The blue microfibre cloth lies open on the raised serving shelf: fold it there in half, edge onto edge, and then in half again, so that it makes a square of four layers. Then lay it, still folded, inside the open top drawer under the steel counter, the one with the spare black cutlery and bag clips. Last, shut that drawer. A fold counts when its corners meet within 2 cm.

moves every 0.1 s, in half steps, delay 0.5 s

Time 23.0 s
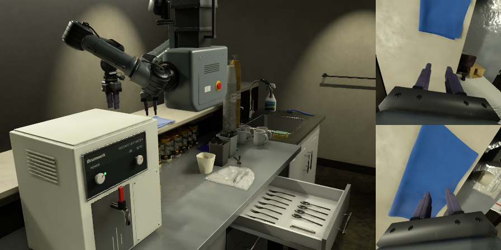C516 R445609713507600504599493512036e484509761 L403585664501600500579500439036e394497592

R459498465501466496500 L454452471
R459498465500466498500 L454452473
R461498466498466498500 L458456473e526476488
R460498468500466498500e474490445 L461460474e531468493
R464498470500470498500 L467464479
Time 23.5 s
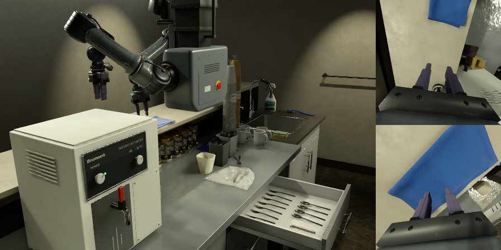C516 R435609704508599507591490541036e475507750 L391573657501600500579500439036e399491584

R469498475500474498500 L472472484
R477498480500480498500 L478480487
R482498485500486498500 L483482489
R489500492500492500500 L491488495
R496500497
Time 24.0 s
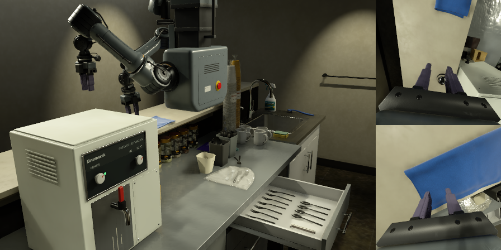C516 R423608694508599510571487569036e465505734 L379560649501600500579500439036e406485579

hold
R500500500500500500500
hold
R495512493
R490528484
